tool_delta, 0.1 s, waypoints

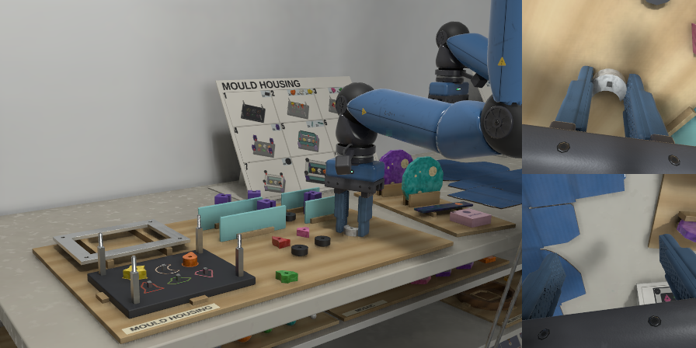R 444 204 1402, 0 100 0, -77 0 -63, 94. L 169 322 1032, 0 100 0, -84 0 54, 33. Base. Camera 345, 0 21 98, 100 -1 0

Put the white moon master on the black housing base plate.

R500500500 L504502480500501500467 B501500500
